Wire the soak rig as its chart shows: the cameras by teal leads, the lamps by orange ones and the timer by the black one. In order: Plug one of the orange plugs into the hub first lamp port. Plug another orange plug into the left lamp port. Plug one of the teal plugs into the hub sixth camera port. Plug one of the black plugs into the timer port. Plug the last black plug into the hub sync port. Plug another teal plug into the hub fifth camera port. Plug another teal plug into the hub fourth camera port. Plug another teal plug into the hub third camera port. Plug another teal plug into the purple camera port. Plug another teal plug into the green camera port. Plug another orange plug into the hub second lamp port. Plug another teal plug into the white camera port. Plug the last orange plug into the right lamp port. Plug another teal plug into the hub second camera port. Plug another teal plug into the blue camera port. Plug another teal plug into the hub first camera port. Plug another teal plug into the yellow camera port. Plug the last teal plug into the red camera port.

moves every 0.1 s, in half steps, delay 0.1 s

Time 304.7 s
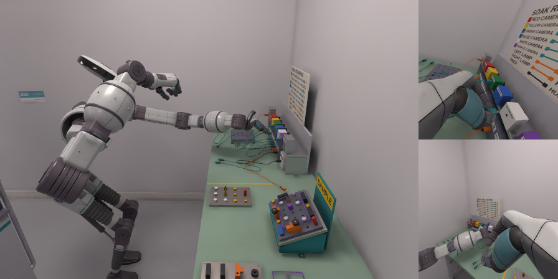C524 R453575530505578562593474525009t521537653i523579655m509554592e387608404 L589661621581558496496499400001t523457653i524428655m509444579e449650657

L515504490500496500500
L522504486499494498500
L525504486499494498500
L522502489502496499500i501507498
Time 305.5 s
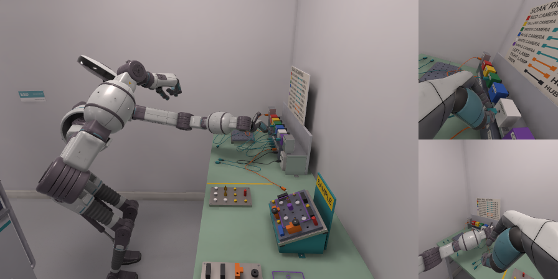C524 R453575530505578562593474525009t521537653i523579655m509554592e387608404 L595662618582558500500500400000t523457653i524428655m509445579e452647646

Lt501494499
L500500500
hold
hold
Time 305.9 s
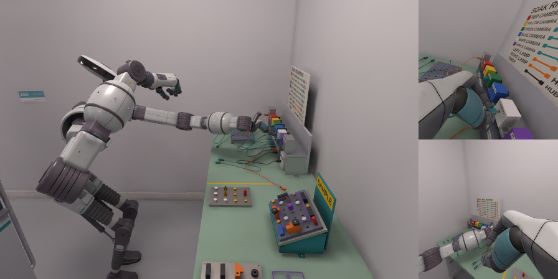C524 R453575530505578562593474525009t521537653i523579655m509554592e387608404 L595662618582558500500499400000t523457653i524428655m509445579e453647646

L498500501
hold
hold
hold
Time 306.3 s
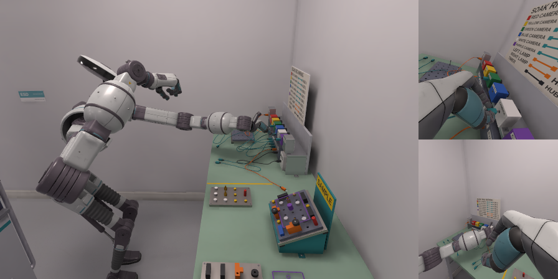C524 R453575530505578562593474525009t521537653i523579655m509554592e387608404 L595662618582558500500499400000t523457653i524428655m509445579e452647646

L503500500
L506500500500502503500
L508502503
L507504505
L507506502
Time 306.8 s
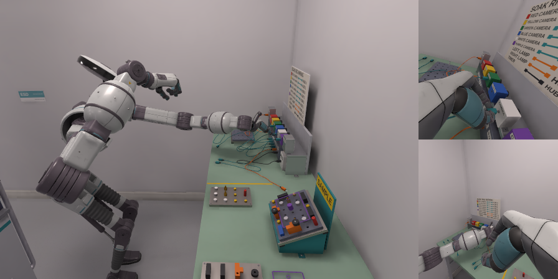C524 R453575530505578562593474525009t521537653i523579655m509554592e387608404 L596662618581559499500499400000t523457653i524428655m509445579e453647646

L507504502
L507502502
Lt502493498i501507498
L504502499i501506498
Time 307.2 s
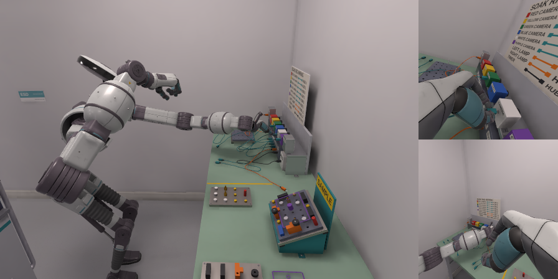C524 R453574530505578562593474525009t521537653i523579655m509554592e387608404 L597663619581559499499499400000t523457653i524428655m509445579e453647645

Lt502492498i501507498
Lt501491497i501509497
Lt501490497i501511497m500500499
Lt502488496i502512496
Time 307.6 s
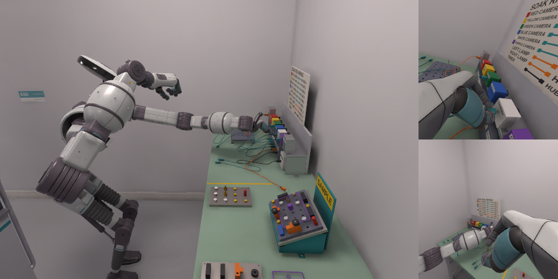C524 R453574530505578562593474525009t521537653i523579655m509554592e387608404 L597663619581559499499499400000t523457653i524428655m509445579e453646644

L503502500t502482494i503518494
L507502499t503479493i504521492
L509502498i504522492
L510502496t503479493
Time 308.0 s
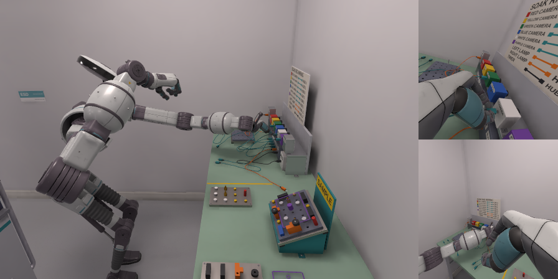C524 R453574530505578562593474525009t521537653i523579655m509554592e387608404 L597663619581559499500499400000t523456653i525429655m509445578e453646644

L512504495
L512504492
L510506494
L512508495
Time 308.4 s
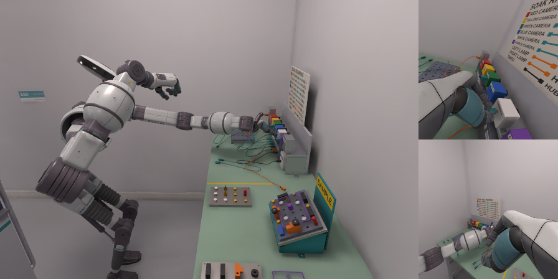C524 R452574530505578562593474525009t521537653i523579655m509554592e387608404 L598663619581559499500499400000t522455653i525429655m509445578e453646643

L513508499
L513504499e505488496
L513502499
L513502497
